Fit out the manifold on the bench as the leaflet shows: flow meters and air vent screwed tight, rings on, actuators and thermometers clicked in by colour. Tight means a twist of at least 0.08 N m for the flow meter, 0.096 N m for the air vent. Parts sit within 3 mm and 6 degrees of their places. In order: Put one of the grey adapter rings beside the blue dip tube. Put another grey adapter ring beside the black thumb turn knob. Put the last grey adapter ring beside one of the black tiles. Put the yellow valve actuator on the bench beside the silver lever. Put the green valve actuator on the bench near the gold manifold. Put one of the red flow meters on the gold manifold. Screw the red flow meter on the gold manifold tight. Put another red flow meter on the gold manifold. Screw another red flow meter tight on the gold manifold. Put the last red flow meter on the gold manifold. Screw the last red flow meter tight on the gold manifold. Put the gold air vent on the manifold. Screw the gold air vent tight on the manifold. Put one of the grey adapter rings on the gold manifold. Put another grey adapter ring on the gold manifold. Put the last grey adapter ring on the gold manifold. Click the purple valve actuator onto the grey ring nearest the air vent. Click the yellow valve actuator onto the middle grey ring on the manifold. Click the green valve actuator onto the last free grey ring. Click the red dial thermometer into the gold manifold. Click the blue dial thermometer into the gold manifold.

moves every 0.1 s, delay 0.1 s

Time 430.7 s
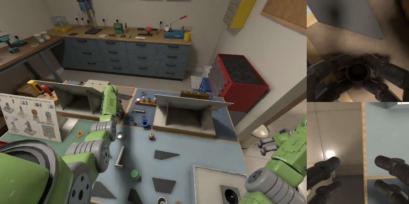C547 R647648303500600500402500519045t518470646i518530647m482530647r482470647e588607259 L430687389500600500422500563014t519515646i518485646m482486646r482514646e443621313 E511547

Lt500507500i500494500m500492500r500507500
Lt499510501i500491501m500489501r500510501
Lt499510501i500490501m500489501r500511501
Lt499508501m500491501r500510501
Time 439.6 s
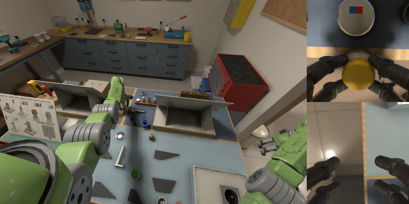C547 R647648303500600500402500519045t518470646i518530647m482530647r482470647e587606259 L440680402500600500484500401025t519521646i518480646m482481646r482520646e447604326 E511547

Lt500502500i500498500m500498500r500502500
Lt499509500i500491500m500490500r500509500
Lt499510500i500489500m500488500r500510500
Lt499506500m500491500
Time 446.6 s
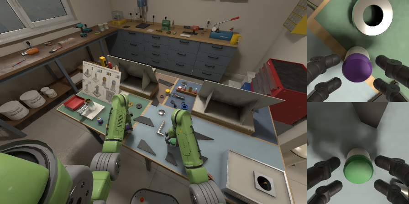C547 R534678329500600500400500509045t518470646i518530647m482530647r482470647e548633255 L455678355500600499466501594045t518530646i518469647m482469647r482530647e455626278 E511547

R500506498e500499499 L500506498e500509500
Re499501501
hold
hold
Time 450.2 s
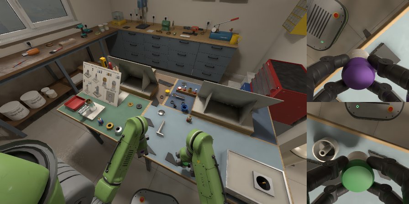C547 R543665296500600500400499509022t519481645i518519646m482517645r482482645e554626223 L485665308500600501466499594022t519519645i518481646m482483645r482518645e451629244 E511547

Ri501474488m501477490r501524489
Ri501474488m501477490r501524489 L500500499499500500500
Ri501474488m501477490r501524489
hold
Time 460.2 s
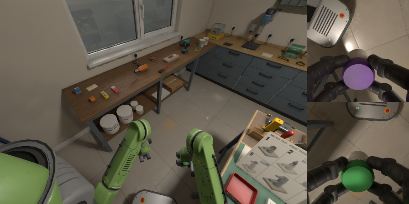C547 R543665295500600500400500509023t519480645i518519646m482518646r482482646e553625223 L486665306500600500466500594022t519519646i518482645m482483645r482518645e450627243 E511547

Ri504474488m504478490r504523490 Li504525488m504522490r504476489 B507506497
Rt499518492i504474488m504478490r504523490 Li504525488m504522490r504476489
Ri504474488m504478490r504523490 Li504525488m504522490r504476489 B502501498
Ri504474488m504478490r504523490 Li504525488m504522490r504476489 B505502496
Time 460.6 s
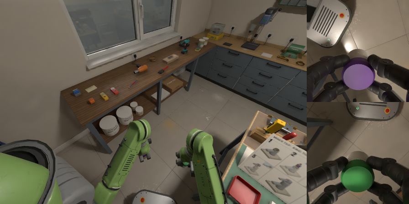C547 R543665295500600500400500509023t519481645i518519646m482517646r482482646e554625222 L486665306500600500466500594022t519519646i518482645m482483645r482518645e451627242 E511547

Ri504474488m504478490r504523490 Li504525488m504522490r504476489 B510504492
Ri504474488m504477490r504523489 Li504525488m504522490r504476489 B515506488
Ri504474488m504477490r504524489 Li504525488m504522490r504476489 B519508484
Ri504474488m504477490r504524489 Li504525488m504522490r504476489 B523511480
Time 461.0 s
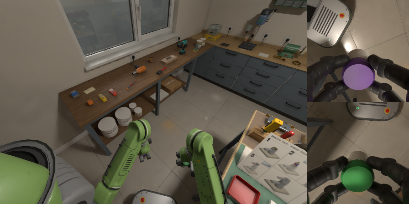C547 R543665296500600501400499509023t519481645i518519646m482517646r482482646e553625225 L486664307500600500465500594022t519519646i518482645m482483645r482518645e450628246 E511547

Rt498518492i504474488m504477490r504524490 Li504525488m504522490r504476489 B528513476
Ri504474488m504477490r504524490 Li504525488m504522490r504476489 B532514472
Ri504474488m504477490r504524490 Li504525488m504522490r504476489 B536515469
Ri504474488m504477490r504524489 Li504525488m504522490r504476489 B539517465
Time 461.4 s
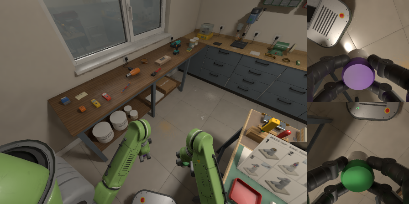C547 R543665296500600500400500509023t519481645i518519646m482517646r482482646e553625225 L486665307500600500466500594022t519519646i518482645m482483645r482518645e451628246 E511547

Ri504474488m504477490r504524489 Li504525488m504522490r504476489 B543519462
Ri504474488m504477490r504523489 Li504525488m504522490r504476489 B547520459
Ri504474488m504477490r504524490 Li504525488m504522490r504476489 B551521457
Ri504474488m504477490r504524490 Li504525488m504522490r504476489 B554522454
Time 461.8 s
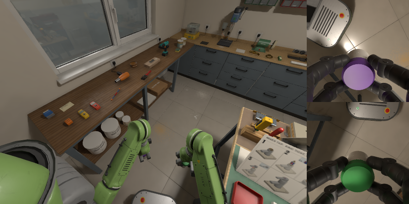C547 R543665296500600500400500509023t519481645i518519646m482517646r482482646e553625226 L486665307500600500465500594022t519519646i518482645m482483645r482518645e450628248 E511547

Ri504474488m504477490r504524490 Li504525488m504522490r504476489 B557524451
Ri504474488m504477490r504524489 Li504525488m504522490r504476489 B559525449
Ri504474488m504477490r504524489 Li504525488m504522490r504476489 B561525447
Ri504474488m504477490r504524489 Li504525488m504522490r504476489 B563526445
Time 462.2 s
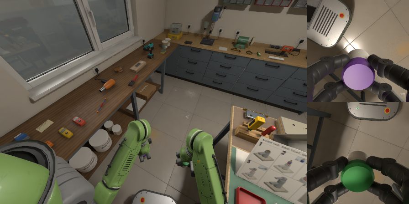C547 R543665296500600500400500509023t519481645i518519646m482517646r482482646e553625226 L486665306500600500466500594022t519519646i518482645m482483645r482518645e450628248 E511547

Ri504474488m504477490r504524490 Li504525488m504522490r504476489 B566527443
Ri504474488m504477490r504524490 Li504525488m504522490r504476489 B567527442
Ri504474488m504477490r504524490 Lt498484493i504525488m505522490r504476489 B569527441
Ri504474488m504477490r504524489 Li504525488m505522490r505476489 B569528440
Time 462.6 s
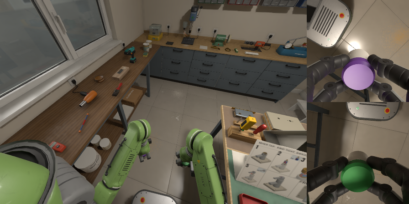C547 R543665296500600500400500509023t519481645i518519646m482517646r482482646e553625226 L487665306500600500466500594022t519519646i518482645m482483645r482518645e451628248 E511547

Ri504474488m504477490r504524489 Li504525488m505522490r505476489 B571529439
Ri504474488m504477490r504523489 Li504525488m505522490r505476488 B571529439
Ri504474488m504477490r504523490 Li505525488m505522490r505475488 B571528440
Ri504474488m504477490r504524490 Li505525488m505523490r505475488 B570528439
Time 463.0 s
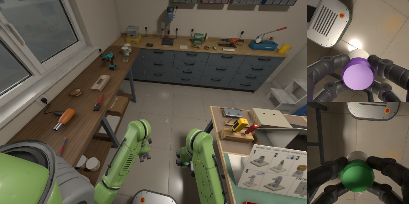C547 R543665296500600500400500509023t519481645i518519646m482517646r482482646e553625226 L486665306500600500466500594022t518519646i518482645m482483645r482518645e451628248 E511547

Ri504474488m504477490r504524490 Li504526488m505523490r505475489 B569528440
Ri504474488m504477490r504524490 Li505526488m505523490r505475489 B569528441
Ri504474488m504477490r504524489 Li505525488m505523490r505475489 B568528442
Ri504474488m505477490r505524489 Li505525488m505523490r505475489 B566527443
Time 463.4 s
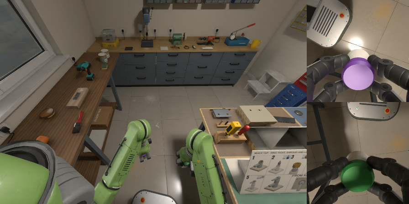C547 R543665296500600500400500509023t519481645i518519646m482517646r482482646e553625226 L486665306500600500466500594022t518519645i518482645m482483645r482518645e450628248 E511547

Ri504474488m505477490r505524489 Li505525488m505523490r505475489 B565526444
Ri504474488m505477490r505524490 Li505525488m505522490r505476489 B563525446
Ri504474488m505477490r505524490 Li505525488m505522490r505476489 B561525448
Ri504474488m505477490r505524489 Li505525488m505522490r505476489 B557524450
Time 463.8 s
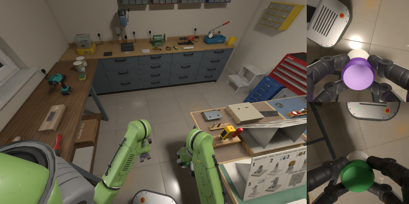C547 R543665296500600500400500509023t519481645i518519646m482517646r482482646e553625225 L487665306500600500466500594022t518519645i518482645m482483645r482518645e451627247 E511547

Ri505474488m505477490r505523489 Li505525488m505523490r505475489 B555523452
Ri505474488m505477490r505523489 Li505525488m505523490r505475489 B552522455
Ri505474488m505477490r505524490 Li505525488m505523490r505475488 B549521458
Ri505474488m505477490r505524490 Li505525488m505523490r505475488 B545519461
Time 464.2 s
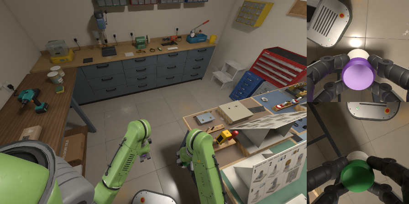C547 R543665296500600500400500509023t519481645i518519646m482517646r482482646e553625224 L486665306500600500465500594022t518519645i518482645m482483645r482518645e450627246 E511547

Ri505474488m505477490r505524490 Li505525488m505522490r505475489 B541517464
Ri505474488m505477490r505524489 Li505525488m505522490r505475489 B537516467
Ri505474488m505477490r505524489 Li505525488m505523490r505475489 B534515471
Ri505474488m505477490r505524489 Li505525488m505523490r505475488 B529513475
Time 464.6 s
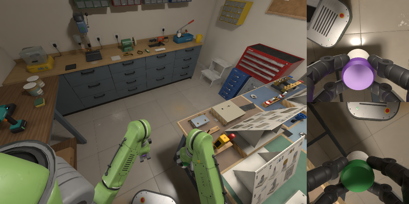C547 R543665295500600500400500509023t519481645i518519646m482517646r482482646e553625223 L486665306500600500466500594022t518519645i518482645m482483645r482518645e450627245 E511547

Ri505474488m505477490r505524490 Li505525488m505522490r505475488 B525511478
Ri505474488m505477490r505524490 Li505525488m505522490r505476489 B521509481
Ri505474488m505477490r505524490 Li505525488m505523490r505475489 B516507486
Ri505474488m505477490r505523489 Li505525488m505523490r505475489 B511505490
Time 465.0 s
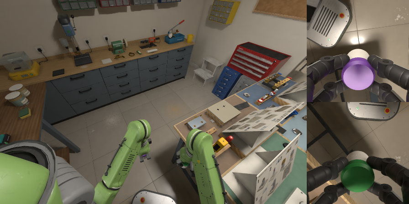C547 R543665295500600500400500509023t519481645i518519646m482517646r482482646e554625223 L486665306500600500466500594022t518519645i518482645m482483645r482518645e451627243 E511547

Ri505474488m505477490r505523489 Li505525488m505523490r505475488 B507504494
Ri505474488m505477490r505523489 Li505525488m505523490r505475488
Ri505474488m505477490r505523490 Li505525488m505522490r505475488 B502502498
Ri505474488m505477490r505524490 Li505525488m505522490r505475489 B504505495
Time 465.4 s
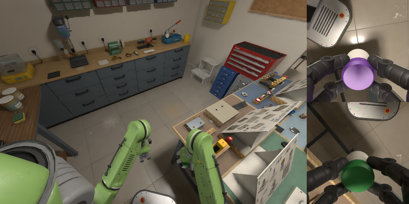C547 R543665295500600500400500509023t519481645i518519646m482517646r482482646e554625222 L486665306500600500466500594022t518519645i518482645m482483645r482518645e450627243 E511547

Ri505474488m505477490r505524490 Li505525488m505523490r505475489 B508510490
Ri505474488m505477490r505524490 Li505525488m505523490r505475489 B512514487
Ri505474488m505477489r505524489 Li505525488m505523490r505475488 B515517483
Ri505474488m505477490r505524489 Li505525488m505522490r505475488 B518521480
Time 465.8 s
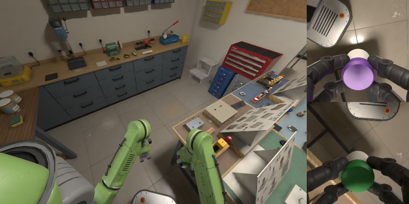C547 R543665296499600501400499509023t519481645i518519646m482517646r482482646e552625225 L486664307500600500465500594022t518519645i518482645m482483645r482518645e449628246 E511547

Ri505474488m505477490r505524489 Li505525488m505522490r505475488 B521525476
Ri505474488m505477490r505524489 Li505525488m505522490r505475489 B524529473
Ri505474488m505477490r505524490 Li505525488m505523490r505475489 B527532469
Ri505474488m505477490r505524490 Li505525488m505523490r505475488 B530535466
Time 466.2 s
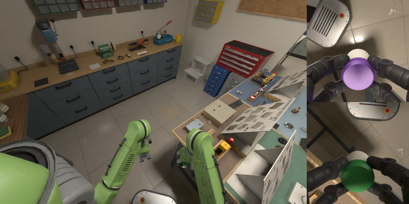C547 R543665296499600500400499509023t519481645i518519646m482517646r482482646e552625224 L486665307500600500465500594022t518519645i518482645m482483645r482518645e449628246 E511547

Ri505474488m505477490r505524489 Li505525488m505523490r505475488 B533538463
Ri505474488m505477490r505524489 Li505525488m505523490r505475488 B535540461
Ri505474488m505477490r505523489 Li505525488m505522490r505475489 B538543458
Ri505474488m505477490r505523489 Li505525488m505522490r505475489 B540546455
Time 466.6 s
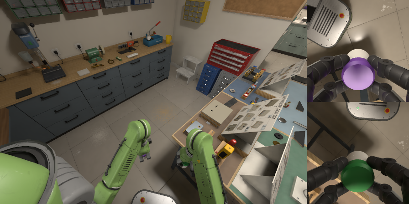C547 R543665296500600500400500509023t519481645i518519646m482517646r482482646e552625225 L486665307500600500466500594022t518519645i518482645m482483645r482518645e449628247 E511547

Ri505474488m505477490r505523490 Li505525488m505523490r505475488 B543548453
Ri505474488m505477490r505524490 Li505525488m505523490r505475488 B545550450
Ri505474488m505477490r505524490 Li505525488m505522490r505475488 B546552449
Ri505474488m505477490r505524490 Li505525488m505522490r505475488 B548554447
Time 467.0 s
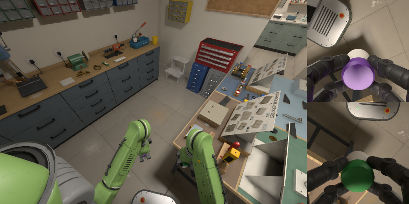C547 R543665296500600500400500509023t519481645i518519646m482517646r482482646e551625225 L486665307500600500466500594022t518519645i518482645m482483645r482518645e449628248 E511547

Ri505474488m505477490r505524489 Li505525488m505523490r505475488 B549555445
Ri505474488m505477490r505524489 Li505525488m505523490r505475488 B550556444
Ri505474488m505477490r505524489 Li505525488m505523490r505475488 B551558443
Ri505474488m505477490r505524490 Li505525488m505523490r505475488 B553558443
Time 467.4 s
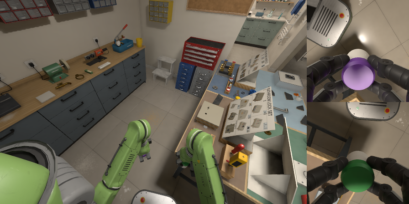C547 R543665296500600500400500509023t519481645i518519646m482517646r482482646e551625225 L486665306500600500466500594022t518519645i518482645m482483645r482518645e449628248 E511547

Ri505474488m505477490r505523490 Li505525488m505523490r505475488 B553559442
Ri505474488m505477490r505524489 Li505525488m505523490r505475488 B553558442
Ri505474488m505477490r505523489 Li505525488m505523490r505475488 B553559441
Ri505474488m505477490r505523489 Li505525488m505523490r505475488 B554559441
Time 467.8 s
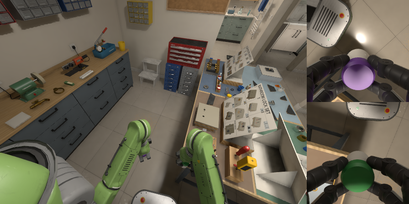C547 R543665296500600500400500509023t519481645i518519646m482517646r482482646e551625225 L487665306500600500466500594022t518519645i518482645m482483645r482518645e449628248 E511547

Ri505474488m505477490r505523490 Li505525488m505523490r505475488 B552558443
Ri505474488m505477490r505524490 Li505525488m505523490r505475488 B552557444
Ri505474488m505477490r505524490 Li505525488m505522490r505475488 B551557444
Ri505474488m505477490r505524490 Li505525488m505522490r505475488 B550556445
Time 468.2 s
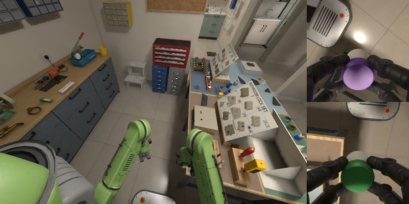C547 R543665296500600500400500509023t519481645i518519646m482517646r482482646e552625225 L487665306500600500466500594022t518519645i518482645m482483645r482518645e449628247 E511547

Ri505474488m505477490r505524489 Li505525488m505523490r505475488 B548554446
Ri505474488m505477490r505524489 Li505525488m505523490r505475488 B547552448
Ri505474488m505477490r505524489 Li505525488m505523490r505475489 B544550450
Ri505474488m505477490r505523489 Li505525488m505523490r505475488 B543549452
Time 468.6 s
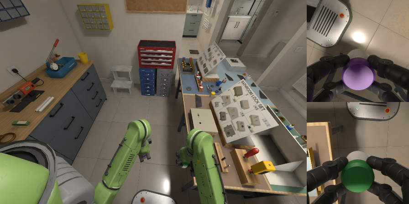C547 R543665296500600500400500509022t519481645i518519646m482517646r482482646e552625224 L487665306500600500466500594022t518519645i518482645m482483645r482518645e449628247 E511547

Ri505474488m505477490r505523489 Li505525488m505523490r505475488 B541546455
Ri505474488m505477490r505523490 Li505525488m505522490r505475488 B539544458
Ri505474488m505477490r505524490 Li505525488m505522490r505475488 B536541460
Ri505474488m505477490r505524490 Li505525488m505523490r505475488 B533538462
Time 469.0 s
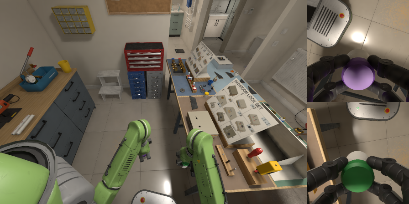C547 R543665296500600500400500509022t519481645i518519646m482517646r482482646e552625224 L486665306500600500466500594022t518519645i518482645m482483645r482518645e450627246 E511547

Ri505474488m505477489r505524489 Li505525488m505523490r505475489 B530536465
Ri505474488m505477489r505524489 Li505525488m505523490r505475489 B527533469
Ri505474488m506477490r506524489 Li505525488m505523490r505475488 B525529472
Ri505474488m506477490r506524489 Li505525488m505523490r505475488 B522525475
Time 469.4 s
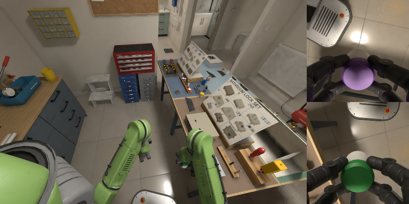C547 R543665296500600500400500509022t519481645i518519646m482517645r482482646e553625223 L486665306500600500466500594022t518519645i518482645m482483645r482518645e450627245 E511547

Ri505474488m506477490r506524489 Li505525488m505522490r505475488 B519522479
Ri505474488m506477490r506524489 Li505525488m505522490r505475488 B515518483
Ri505474488m506477490r506524489 Li505525488m505522490r505475488 B512514486
Ri505474488m506477490r506524489 Li505525488m505523490r505475489 B508511489
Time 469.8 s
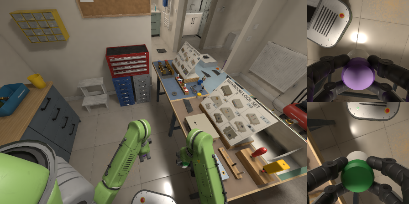C547 R543665295500600500400500509022t519481645i518519646m482517645r482482646e554625222 L486665306500600500465500594022t518519645i518482645m482483645r482518645e451627243 E511547

Ri506474488m506477490r506524489 Li505525488m505523490r505475489 B505507493
Ri506474488m506477490r506524489 Li505525488m505523490r505475489
Ri506474488m506477490r506524489 Li505525488m505523490r505475488
Ri506474488m506477490r506524489 Li505525488m505522490r505475488
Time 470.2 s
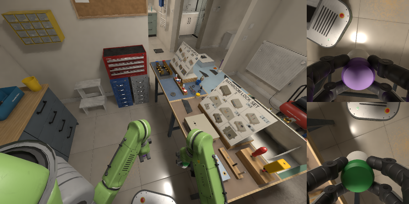C547 R543665295500600500400500509022t519481645i518519646m482517645r482482646e554625222 L486665306500600500466500594022t518519645i518482645m482483645r482518645e451627243 E511547

Ri506474488m506477490r506524489 Li505525488m505522490r505475488
Ri506474488m506477490r506524489 Li505525488m505522490r505475488
Ri506474488m506477490r506524489 Li505525488m505523490r505475488
Ri506474488m506477490r506524489 Li505525488m505523490r505475488
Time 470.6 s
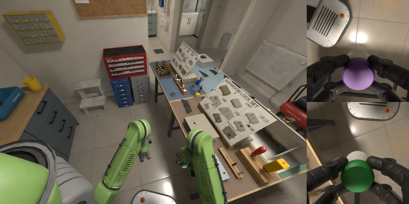C547 R543665296500600500400500509022t519481645i518519646m482517645r482482646e553625223 L486665306500600500465500594022t518519645i518482645m482483645r482518645e450628243 E511547

Ri506474488m506477490r506524489 Li505525488m505523490r505475489
Ri506474488m506477490r506524489 Li505525488m505523490r505475488
Ri506474488m506477490r506524489 Li505525488m505523490r505475488
Ri506474488m506477490r506524489 Li505525488m505522490r505475488
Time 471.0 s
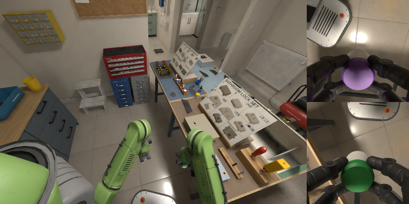C547 R543665296500600500400500509022t519481645i518519646m482517645r482482646e554625223 L486665306500600500466500594022t518519645i518482645m482483645r482518645e451628243 E511547

Ri506474488m506477490r506524489 Li505525488m505522490r505475488 B501501500
Ri506474488m506477490r506524489 Li505525488m505522490r505475488 B502503498
Ri506474488m506477490r506524489 Li505525488m505523490r505475488 B505506496
Ri506474488m506477490r506524489 Li505525488m505523490r505475488 B508509494
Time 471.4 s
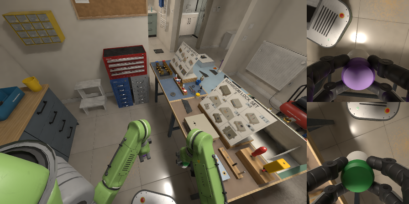C547 R543665296499600500400499509022t519481645i518519646m482517645r482482646e553625224 L486665306500600500465500594022t518519645i518482645m482483645r482518645e450628244 E511547

Ri506474488m506477490r506524489 Li505525488m505523490r505475488 B511512492
Ri506474488m506477490r506524489 Li505525488m505523490r505475488 B513515490
Ri506474488m506477490r506524489 Li505525488m505523490r505475488 B515518488
Ri506474488m506477490r506524489 Li505525488m505523490r505475488 B518521486
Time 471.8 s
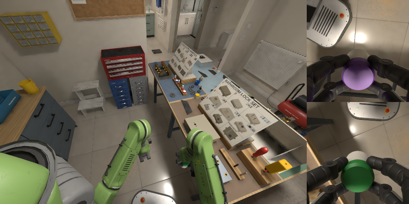C547 R543665296500600500400499509022t519481645i518519646m482517645r482482646e552625224 L486665306500600500465500594022t518519645i518482645m482483645r482518645e449628245 E511547

Ri506474488m506477490r506524489 Li505525488m505523490r505475488 B521524484
Ri506474488m506477490r506524489 Li505525488m505523490r505475488 B524527482
Ri506474488m506477490r506524489 Li505525488m505522490r505475488 B526530481
Ri506474488m506477490r506524489 Li505525488m505522490r505475488 B528532479
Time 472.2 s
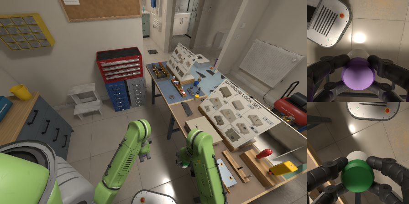C547 R543665296500600500400499509022t519481645i518519646m482517645r482482646e552625225 L486665307500600500465500594022t518519645i518482645m482483645r482518645e449628246 E511547

Ri506474488m506477490r506524489 Li505525488m505523490r505475488 B531535477
Ri506474488m506477490r506524489 Li505525488m505523490r505475488 B533538475
Ri506474488m506477490r506524489 Li505525488m505523490r505475488 B535540473
Ri506474488m506477490r506524489 Li505525488m505523490r505475488 B537542472
